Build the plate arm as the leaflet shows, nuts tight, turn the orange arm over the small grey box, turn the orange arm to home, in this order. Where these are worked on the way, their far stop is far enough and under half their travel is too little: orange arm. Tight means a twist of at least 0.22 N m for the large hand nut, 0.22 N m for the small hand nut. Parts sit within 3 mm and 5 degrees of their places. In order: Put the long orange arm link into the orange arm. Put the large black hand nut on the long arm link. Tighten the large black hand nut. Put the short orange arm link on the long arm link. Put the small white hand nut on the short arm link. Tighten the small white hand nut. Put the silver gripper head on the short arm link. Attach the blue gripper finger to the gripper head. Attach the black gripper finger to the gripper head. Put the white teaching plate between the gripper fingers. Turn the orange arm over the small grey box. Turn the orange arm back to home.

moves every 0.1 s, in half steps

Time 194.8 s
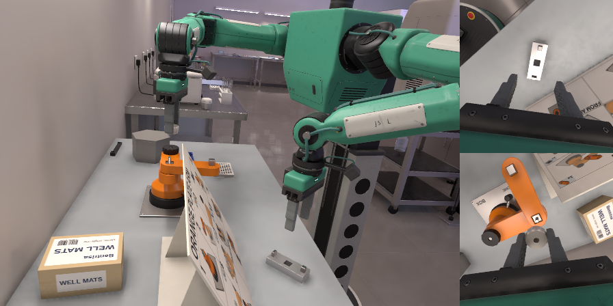C519 R468558448500600501487500401033e475496541 L547596411500600501437501423061e622503371

R501520501
R500526503
R500528503
R500530503
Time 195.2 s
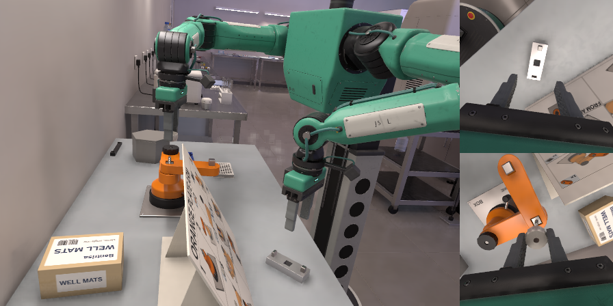C519 R468564447500600501487500401033e475499540 L547596411500600501437501423061e622503371

R501530501
R501528501
R503526503
R501522504
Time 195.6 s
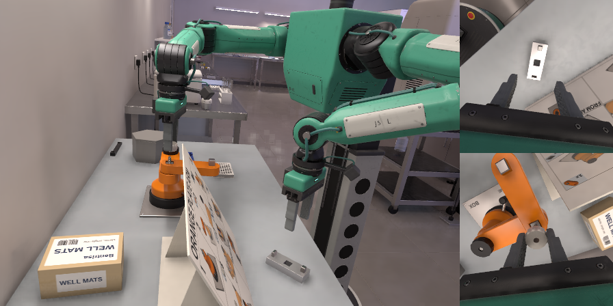C519 R468570447500600500487500401033e476503540 L547596411500600501437501423061e622503371

R501516504
R500510503
R500506503
hold
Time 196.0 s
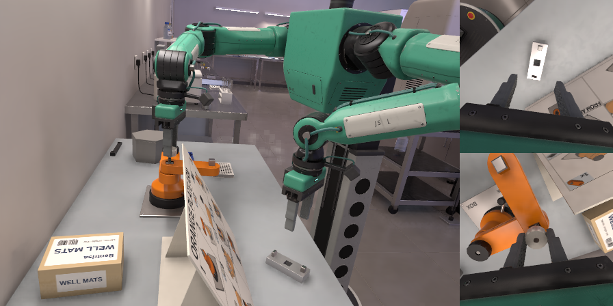C519 R468573447500600501487501401033e476504540 L547596411500600501437501423061e622503371

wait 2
R501498504
hold
R501500504
R501502504
R501502504
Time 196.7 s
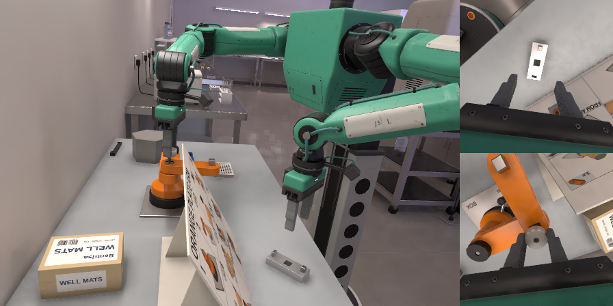C519 R468574448500600500487500401033e476505540 L547596411500600501437501423061e622503371

R501502504
R503502503
R503502503
R503502503
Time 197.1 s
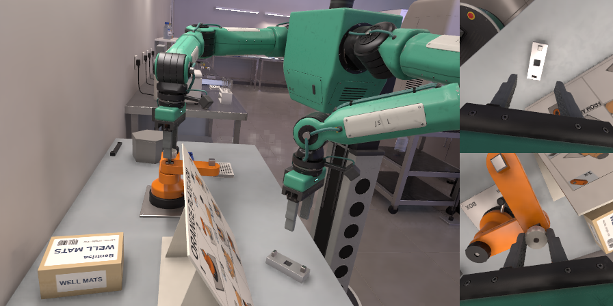C519 R468575448500600500487500401033e476505540 L547596411500600501437501423061e622503371

R503502503
R503504503
hold
R503502503
